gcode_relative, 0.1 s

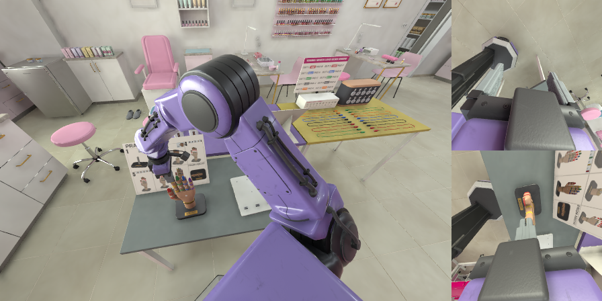R 524 -124 285, 0 -1 -100, 87 -49 0, 1. L 298 439 369, 0 0 -100, 99 12 0, 94. Head -42 45. Camera 110 -54 801, 53 -47 -71, -67 -74 0

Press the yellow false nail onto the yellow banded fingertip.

T1 G91 G1 X0.0 Y-0.2 Z-2.5 A0.0 B0.0 C0.0 S0.4
